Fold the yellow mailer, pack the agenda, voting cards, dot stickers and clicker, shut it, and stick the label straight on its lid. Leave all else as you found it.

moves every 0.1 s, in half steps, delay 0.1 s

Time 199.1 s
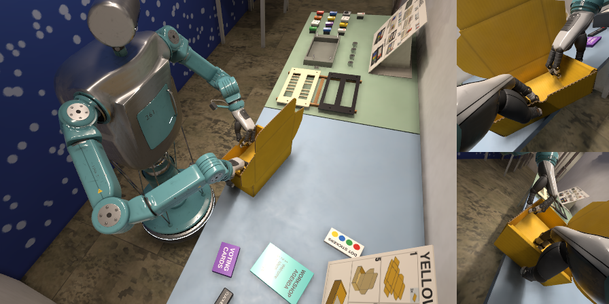C549 R485691386500600500565499576049t515525624i521588625m504589625e408647334 L493687426479594473421500561000t516461624i524450624m504448625e470673520

Li497512494
Rt500501500 Li498514493
Rt500501500
Rt500501500 Li500517492
Rt500501500 Li502519490
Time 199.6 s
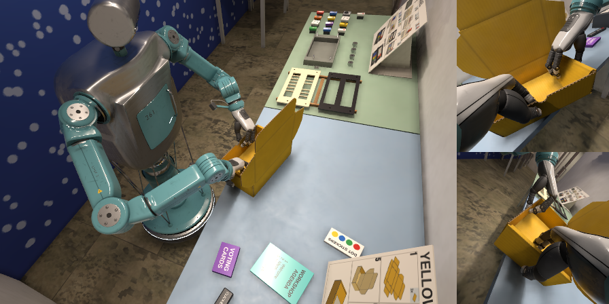C549 R485691386500600500565499576047t515527624i521588625m504589625e408647334 L493687426479594473421501562000t515461624i517449624m504448625e470673520

Rt500501500
Rt500501500 Lt503469485i499514493
Rt500501500 Li499513494
Rt500501500 Li498511495
Li496507497
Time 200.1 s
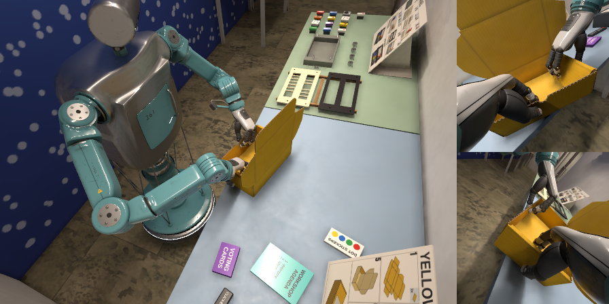C549 R485691386500600500565499576046t516528624i521588625m504589625e408647334 L493687426479594473421500561000t516461624i525450624m504449625e470673520

Rt500501500
Rt500500499i500497500m500499500 Li497511495
Rt500503499i500494500m500497500 Lt504469485i497512494
hold
hold
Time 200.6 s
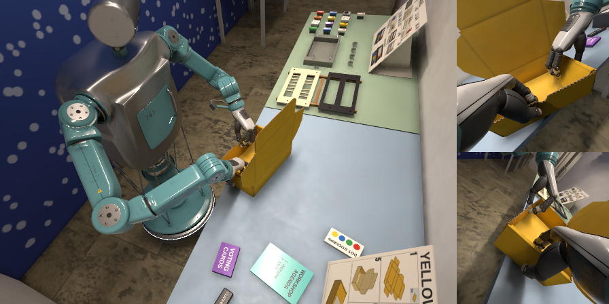C549 R485691386500600500565499576042t516530623i521587625m504588625e408647334 L493687426479594473421500562000t515461624i521449624m504448625e470673520

Li499515493
Rt500501500i499496500 Li500516492
Rt500501500 Li498513494
Ri500496500m500498500 Li496507496
Rt500501500 Li498513494
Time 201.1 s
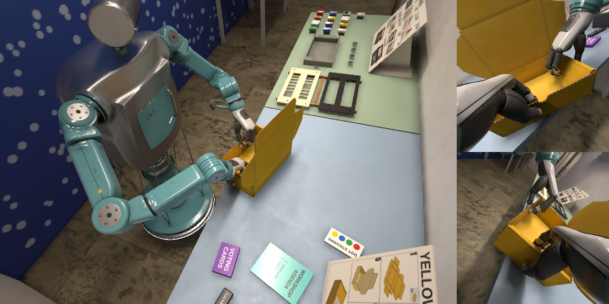C549 R485691386500600500565499576039t516532623i521585625m504586625e408647334 L493687426479594473421500562000t515461624i519449624m504448625e470673520

Li500516492
Rt500501500i500496500
hold
Rt500501500i499496500 Lt503469485i498513494
Rm500498500 Li498512495
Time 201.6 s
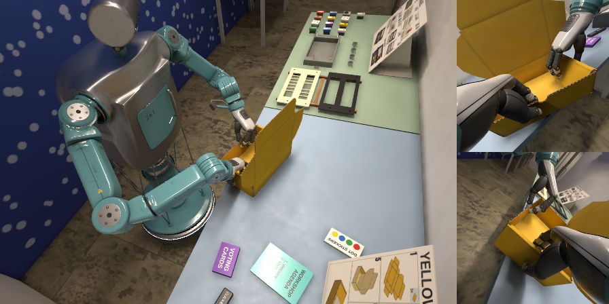C549 R485691386500600500565500576037t516533623i521584625m504586625e408647334 L493687426479594473421500562000t515461624i522449624m504449625e470673520

Ri500496500 Li499513494
Ri500496500 Li500516492
Rt500501500i500496500 Li498512494
Ri500496500 Li497510495
Li499513494
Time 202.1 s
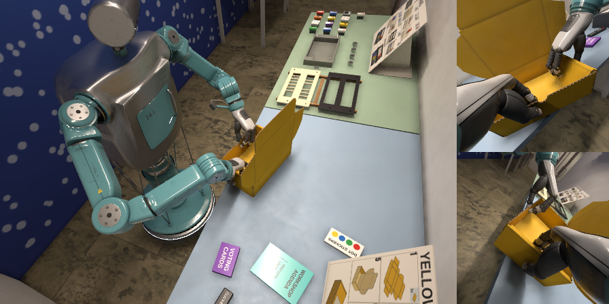C549 R485691386500600500565500576035t516534623i521583625m504584625e408647334 L493687426479594473421500561000t515461624i522449624m504448625e470673520

Ri500496500
Li498511495
Rm500499500 Li496507497
hold
Li497510495
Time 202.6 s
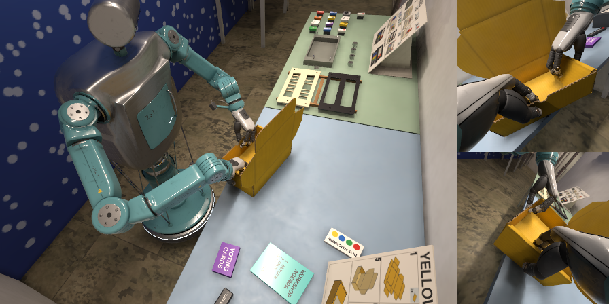C549 R485691386500600500565500576035t516534623i521583625m504584625e408647334 L493687426479594473421500562000t515461624i523449625m504448625e470673520

R500502500t500501500m500499500 Li497512494
R504502502
R505502505i500496500
Rt500503499i500496500m500498500 Lt504469485i498513494
Rt500505499i500496500
Rt500507498i500496500m500498500 Li499515493m502517490
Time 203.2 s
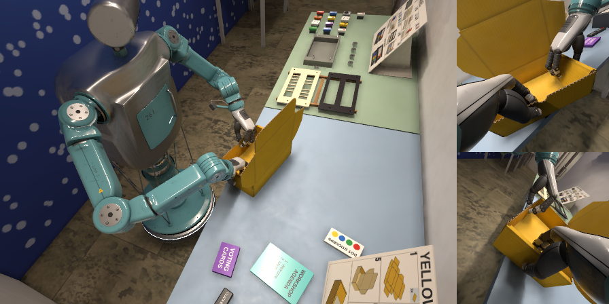C549 R485691387500600500565500576034t516533624i521581625m504582625e408647334 L493687426479594473421500562000t515461624i518449624m504448625e470673520

R502500502t500508498i500495500m500498500 Li501518491
Rt500510497i499494499m500498499 Li500516492
Rt501511496m500497499 Li497509496m502516491
Rt501512496i500494499 Li499513494
Rt502512496i500494500m500498500 Li500515492m502516490
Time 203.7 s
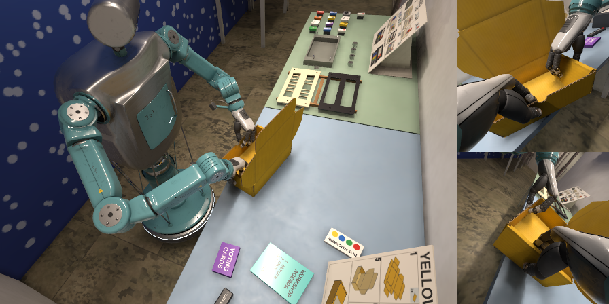C549 R485691387500600500565500576029t515535623i521578625m504579624e408647334 L493687426479594473421500561000t515461624i522449624m504448625e470673520

Rt502513496i500494500m500498500 Li498512494m502517489
Rt502514496i500493500m500498500 Lt502469484i497510495
Rt502515495i500492499m500497500 Li499514493
Rt502516495i500492499m500497500 Li498512495m502516491
Rt503517494i500491498m500496499 L498510500
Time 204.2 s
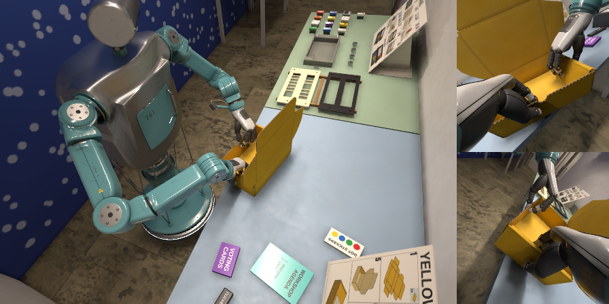C549 R485691386500600500565500576023t515538623i521574625m504576624e408647334 L493687426479594473421500561000t515461624i522449624m503449624e470673520

Rt504518493i500491498m500496499
Rt504518493i500490498
R501500504t504520492 Lt503469485i498512494m502517490
R500500502i499489498m500497500
R498500500t504521491
R496500499t505522491i499487497m500496499 Lm502516491
R496500499i500486497m500494499
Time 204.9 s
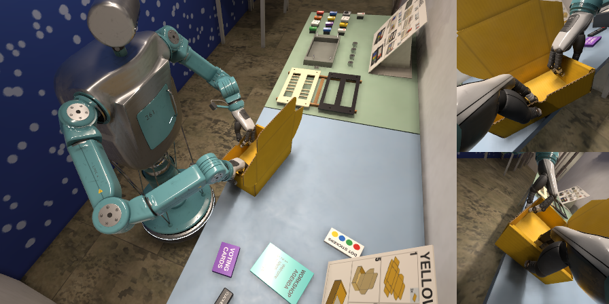C549 R485691386500600500565500576020t515540623i521574625m504575625e408647334 L493687426479594473421500561000t515461624i522449624m503449625e470673520

R494500497t505523490i500484496m500493498
Rt505524489i500483496 Lm501517489
R496502498
R497502496t505525488i499481495m500492498
hold
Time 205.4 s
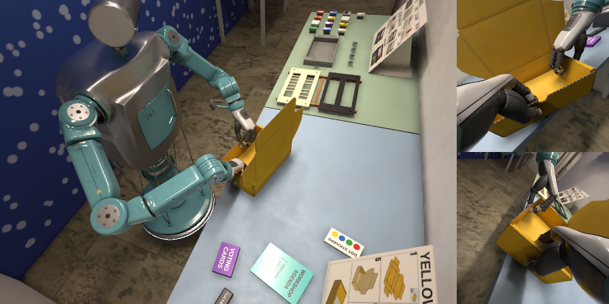C549 R484691385501600500565499576018t515542623i521574625m504575624e407647333 L493688426479594473421500561000t515461624i522449624m504449624e470673520

R497500496t505526487i499480495m500491498
R497500496
Rt505527485i499479494m500490497
R499500496
hold
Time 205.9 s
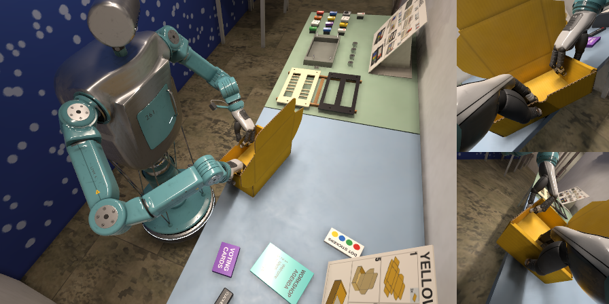C549 R484691385501600501565499576016t516543622i521574625m504574624e406647333 L493688426479594473421500562000t515461624i522449624m504449624e470673520

R500500498t505525487
hold
hold
hold
Rt505521489i500485496m501495500
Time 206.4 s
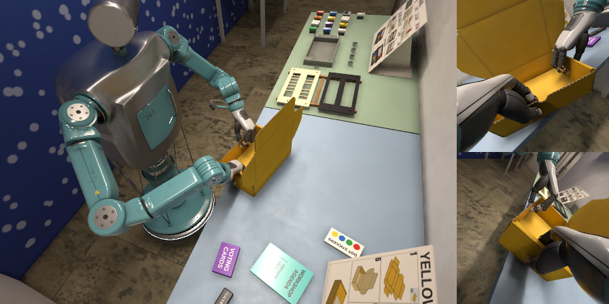C549 R483692384500600500565500576004t516548620i520567623m504568623e406647333 L493688426479594473421500561000t515461624i522449624m504449624e470673520

hold
R501500504
R501504504t505523488i500483495m500494498
R501508504
R501512504
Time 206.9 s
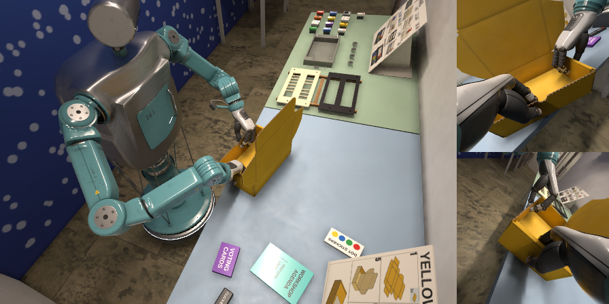C549 R484692384501600500565500576004t516548621i521567624m505568624e406647333 L493688426479594473421500561000t515461624i522449624m504449624e470673520

R499514504
R499516504
R499518504
hold
Rt503525486
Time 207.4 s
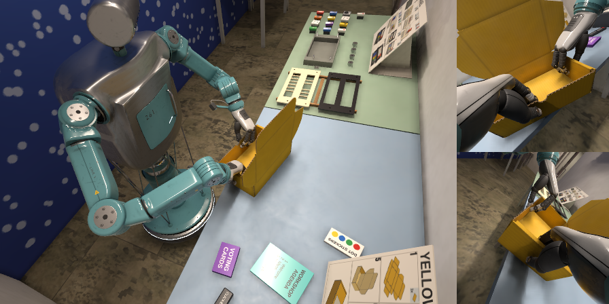C549 R484692384501600501565499576004t516548621i521566624m504567623e405648333 L493688426480594473421500561000t515461624i522449624m504449624e470673520

hold
R502502500500500500500
hold
hold
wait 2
R502500500
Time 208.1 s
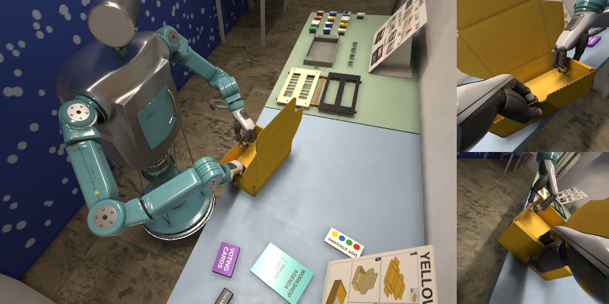C549 R484692384501600501565498576004t516549621i521567624m504568624e405648333 L493688426479594473421500561000t515461624i522449624m504449624e470673520

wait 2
Rt503523487i499482494m500493498
R500500500
hold
Lt504469484m501516490
hold
Rt503518491i500486496m500495498
Rt501506497i500495499m500498499
Rt500499500i500501500m500501500
Rt500499500i500501500m500501500
Rt500499500i500502500m500502500
Rt500498500i500502500m500502500
Rt500491500i500506500m500506500
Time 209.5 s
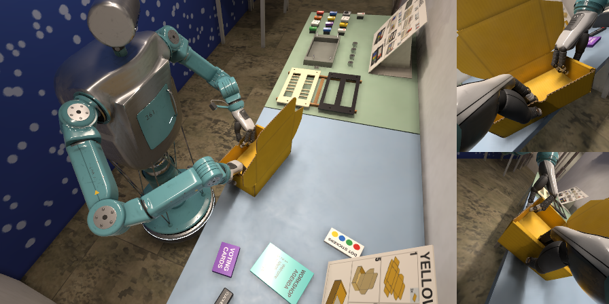C549 R484692384501600501565499576009t515546622i521570625m504571624e405647332 L493688426479594473421500561000t515460624i522449624m504448624e470673520

Rt500474502i500513500m500511501
Rt500474502m500512501
Rt500480502i500507500m500507501
Ri501500500m500501500
Rt500496500i500497500m500498500
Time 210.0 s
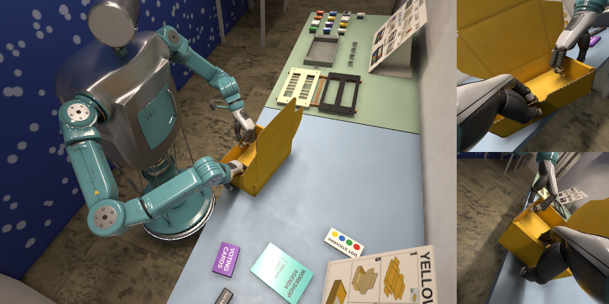C549 R484692384501600501565499576048t515519624i521582625m504583625e405647332 L493688426479594473421500561000t515460624i522449624m504448624e470673520

Rt500498500i500496500m500496500
Ri500496500m500496500
hold
Rm500498500
hold
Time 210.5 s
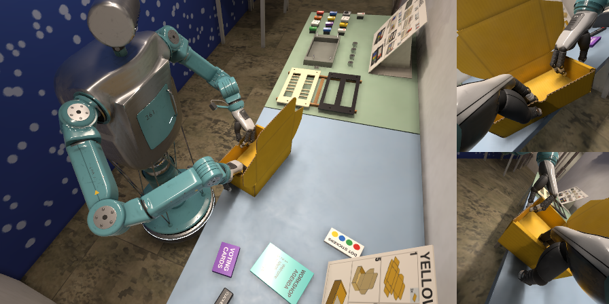C549 R484692384501600501565499576046t515517624i521577625m504578625e405647332 L493688426479594473421500561000t515460624i522449624m504448624e470673520

hold
R501488504500500502500 L498504500
R501472506499498504500 L498500500
R501444506500500502500
R502418502
R502404498502508498500
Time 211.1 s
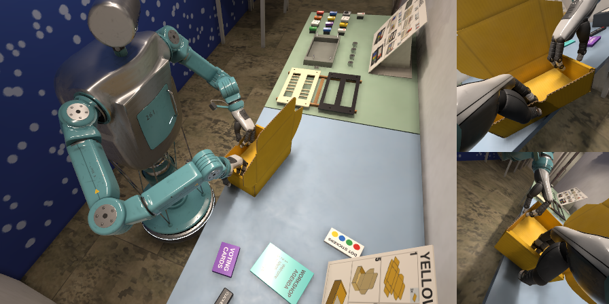C549 R484681385500600500565500576046t515517624i521577625m504577625e408643332 L492687426479594473421500561000t515460624i522449624m504448624e470673520

R501402496504514497500 Lt503469485i498513494m501516491
R501402494505518493500
R501402494507522493500 L500500500502498500500
R503404492507526493500 L498500500502496500500
R505406493507528491500 L494500499500494500500
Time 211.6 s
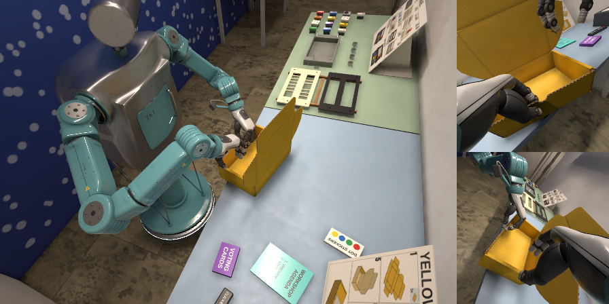C549 R484657384506600504576493565046t515517624i521577625m504577625e408636329 L492687426479594474420499561000t515461624i523449624m504448625e470673519

R509412493507528491500e505460491 L490500499500492500500i497512494m501517490
R513420496505528493500 L486500496500490500500
R520434501503530494500 L487502494500488502500
R524446505503534494500 L487502494500488502500
R526454505503534492500 L486502496500488500500
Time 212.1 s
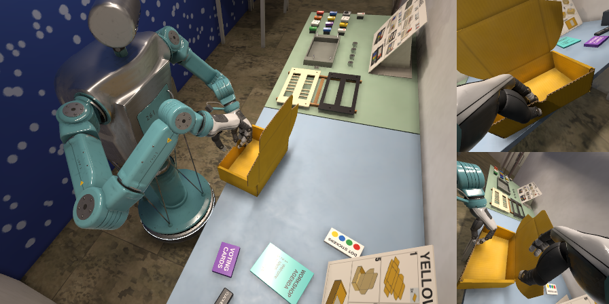C549 R489635383515599506591484539046t515517624i521577625m504577625e412625328 L489687425481594472415499553000t515461624i523449624m504448625e468676517

R526458505501534492500 L487502494500488500500
R524458505501534494500 L487502494500488500500
R524458505501534494500 L487502494500488500500
R526458505501534494500 L484502496500488500500
R525458507501536494500 L486500496502488500500
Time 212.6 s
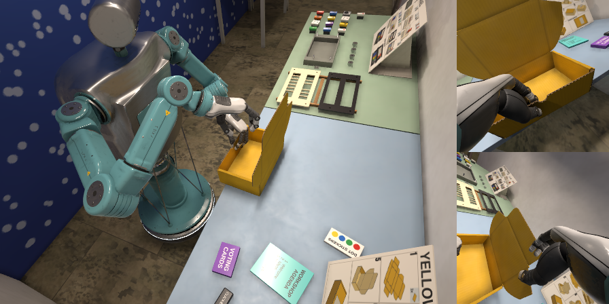C549 R496624384522598501597478509046t515517624i521577625m504577625e421618332 L486687424485594470410500543000t515461624i523449624m504448625e464678513

R525458507501536494500 L486500496502488500500
R524460505501534494500 L487500494500488500500
R520468504501526496500 L488500497500490500500
R514476504499518496500 L492500497500492502500
R508486501498510498500
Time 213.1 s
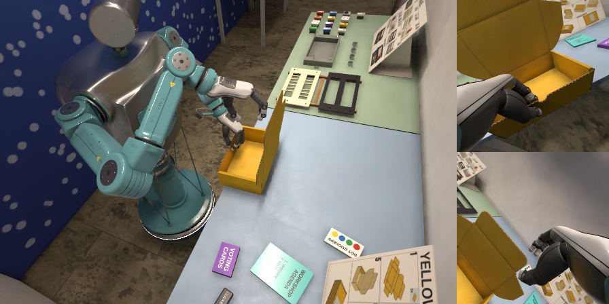C549 R501615385525597496595475484046t515517624i521577625m504577625e428611338 L483687423488594469406499535000t515461624i523449624m504449625e462680510

L500500500500498500500
L500500500
R500500500500500500500
B501500500
B508501500
B521503500
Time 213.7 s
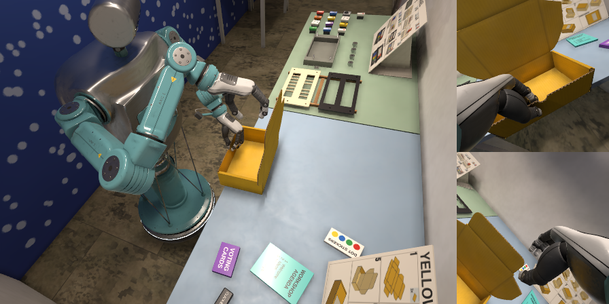C549 R502613385526597495595474481046t515517624i521577625m504577625e431610339 L483687423488594469406499534000t515461624i523449624m504449625e463680509

B535506500
Lt504469484i497513494m501515491 B547508500
B555508500
B558508500
Li499517492m501516491 B556509500
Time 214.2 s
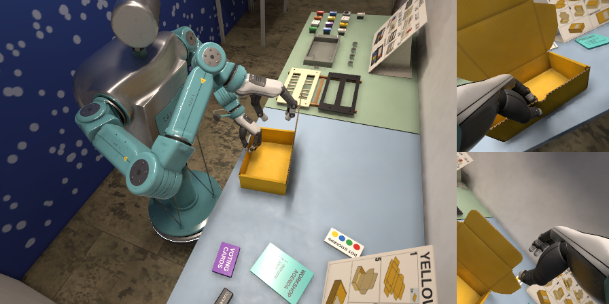C549 R525613379526597495595474481046t515517624i521577625m504577625e456610333 L506687417488594469406499534000t515460624i520448625m505449625e488680502

B551508500
Li499518491m501515491 B542506500
Li500519490m502513492 B529504500
B514503500
Li498515493m502511493
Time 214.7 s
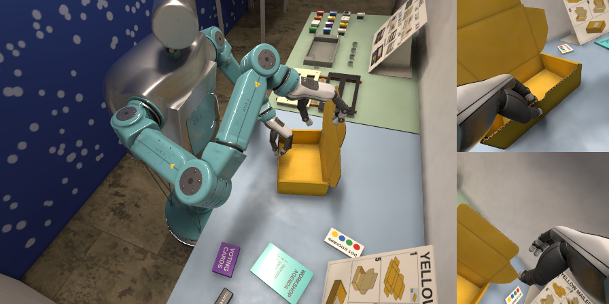C549 R548614373525597495595474481046t515517624i521577625m504577625e476610328 L529687411488594469406499534000t516461624i522449624m503451624e508680497

Lt503468484m502509495
hold
hold
hold
hold
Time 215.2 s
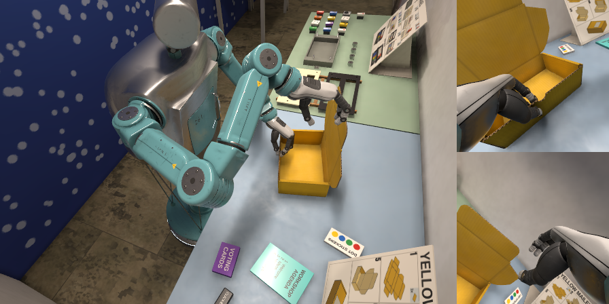C549 R547614373525597495595474481046t515517624i521577625m504577625e475610328 L528687411488594469406499534000t516461624i521448625m502451624e507680498

hold
L500500500500502500500
L500500500500506500500t502469484i498516492m503509495
L500500500500510500500
L500500500500514500500
L500500500500514500500i497515493m502511494
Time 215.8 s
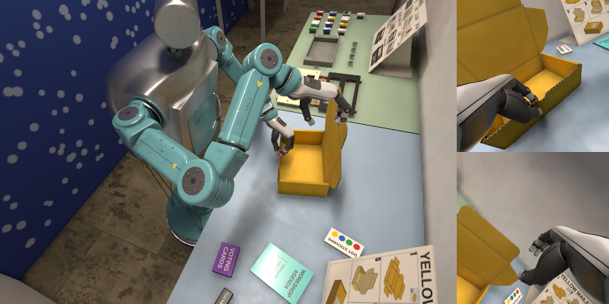C549 R547614373525597495595474481046t515517624i521577625m504577625e475610328 L528687411486594469408499539000t516461624i523448625m503450624e508680499

L502500500500514500500
L502500500500514500500i498515492m502513492
L502500500500514500500t501469485i500519490m501514491
L502498500500514500500i501521489m501513492
L500498498500514500500m502511494
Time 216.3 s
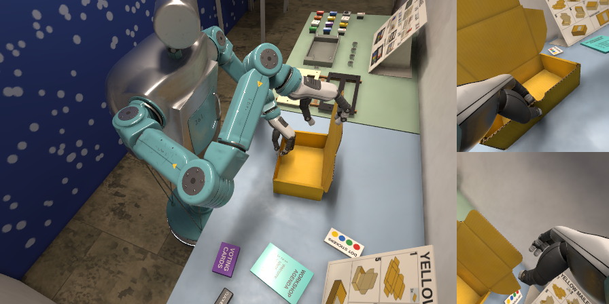C549 R547614373525597495595474481046t515517624i521577625m504577625e475610328 L528687411483594471414500550000t515461624i519448624m503451624e510678502

L500500500500512502500i499519491
L500500500500508502500i499518491m501512493
L502500500500504500500t500468484i498516492m501513492
Li498515493
L500504500i497514493m501511493
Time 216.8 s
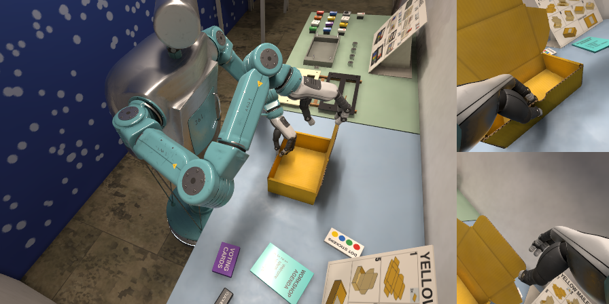C549 R547614373525597495595474481046t515517624i521577625m504577625e475610328 L528687411480594473418499557000t516461624i524449625m503451624e512677503

L498508500i496511495m502509495
L498512500i497514493m501512493
L500516500i500519490m499516490
L500516500i499518491
Li500519490m500515491
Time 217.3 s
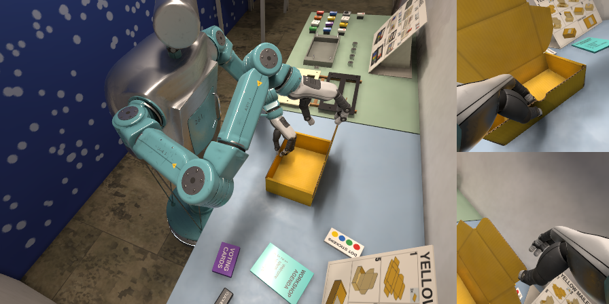C549 R547613374526597495595474481046t515517624i521577625m504577625e475610328 L528688411481594472418500557000t515461624i519449624m505450624e511677503

Li499515493m500513493
L498516500i498514493m501512493
Rt500507500i500508500m500508500 Li499517492
Rt499516501i500510500m500510500 Li502521488
Rt501527495m500508500 Li501520489m502509495
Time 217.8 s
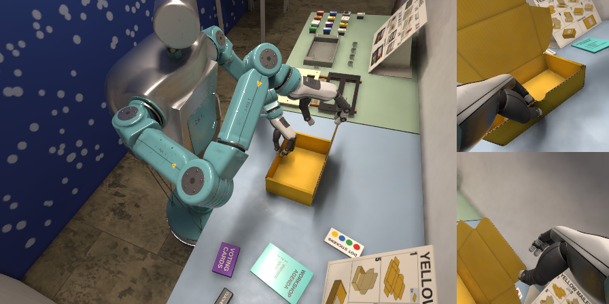C549 R547613373526597495595474481047t515520624i521581625m504581625e475610328 L528688411481594471418501557000t515461624i519449624m503451624e511677503

Rt503529492 Li499517491m502508496
Rt505529489 Lt500468484i499515493
Rt505523490 Lm502510495
Li499517492m502509496
Li501520489m501512494
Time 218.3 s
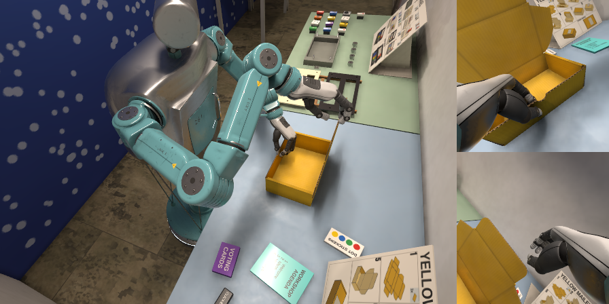C549 R547613373526597495595474481012t520560614i521587625m504587625e475610328 L528688411481594472418500557000t515461624i518449624m506450624e511677503

Lt500468484m500515491
Li499517491m500514492
hold
Li499515493m501511494
Li498514493
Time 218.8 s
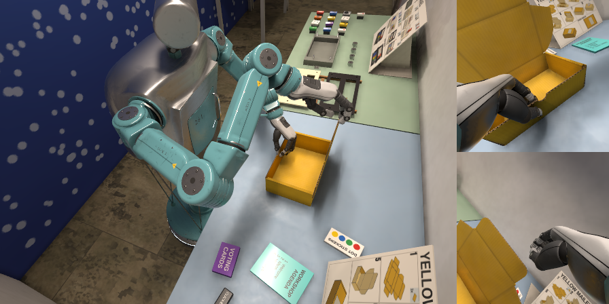C549 R547613374526597495595474481008t521564611i521587625m504587625e475610328 L529688411481594472418500557000t516461624i522449624m504451624e511677503

Li498516492
R504504499501502504500 Lt500468484i501521489
R506506497501506508500 Li500519490
R507510495501508510500 Li498514493
R507514493502510514500
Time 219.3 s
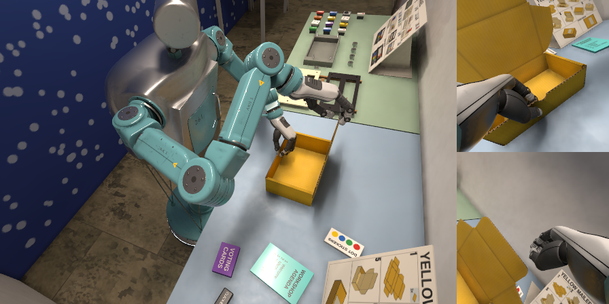C549 R547614373522597495595478478008t521564611i521587625m504587625e477609329 L528688411481594472418500557000t516461624i522449624m504450624e511677503

R509516491502512516500 Li497512494
R509516493502510516500 Li495508496
R505520495502508512500
R502524496503504508500 Li497514494
R500528498503502506500 Li497516493
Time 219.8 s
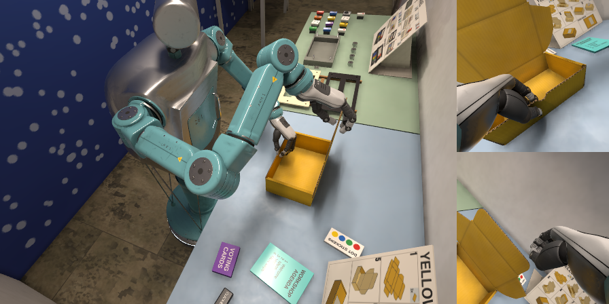C549 R548618372510599495595489470008t521564611i521587625m504587625e479608332 L528688411481594472418500557000t515461624i522448624m504450624e511677503

R498530498
R494524499502500502500 Li495511495m501511494
R494516501 Lt499467483i494507497
R496508501 Li494509496
Lt499468484i496514493m501512493
